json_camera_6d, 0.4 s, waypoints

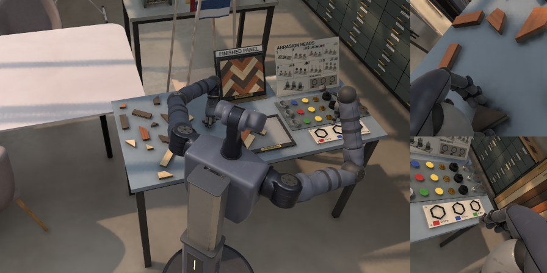R 581 -94 1757, -5 69 72, 52 -59 61, 96, tips 15 -12 123, 21 106 124, 4 106 125, -13 107 122, -28 104 102. L 17 -78 2180, -5 69 72, 3 -72 70, 37, tips 15 -20 125, 23 -72 126, 6 -73 125, -10 -40 66, -21 -39 59. Base. Camera 1530, 5 -69 -72
{"right": {"position": [0.581, -0.094, 1.757], "rotation": [-0.851, -0.404, 0.336, 0.524, -0.595, 0.610], "gripper": 0.096, "thumb": [0.015, -0.012, 0.123], "index": [0.021, 0.106, 0.124], "middle": [0.004, 0.106, 0.125], "ring": [-0.013, 0.107, 0.122], "little": [-0.028, 0.104, 0.102]}, "left": {"position": [0.017, -0.078, 2.180], "rotation": [-0.998, -0.057, -0.012, 0.033, -0.717, 0.696], "gripper": 0.037, "thumb": [0.015, -0.020, 0.125], "index": [0.023, -0.072, 0.126], "middle": [0.006, -0.073, 0.125], "ring": [-0.010, -0.040, 0.066], "little": [-0.021, -0.039, 0.059]}, "base": [0.000, 0.000, 0.000]}

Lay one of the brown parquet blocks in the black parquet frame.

{"right": {"position": [0.581, -0.094, 1.757], "rotation": [-0.851, -0.404, 0.336, 0.524, -0.595, 0.610], "gripper": 0.096, "thumb": [0.015, -0.012, 0.123], "index": [0.021, 0.106, 0.124], "middle": [0.004, 0.106, 0.125], "ring": [-0.013, 0.107, 0.122], "little": [-0.028, 0.104, 0.102]}, "left": {"position": [0.017, -0.078, 2.180], "rotation": [-0.998, -0.057, -0.012, 0.033, -0.717, 0.696], "gripper": 0.012, "thumb": [0.015, -0.027, 0.125], "index": [0.023, -0.062, 0.126], "middle": [0.006, -0.064, 0.125], "ring": [-0.010, -0.040, 0.066], "little": [-0.021, -0.039, 0.059]}, "base": [0.000, 0.000, 0.000]}
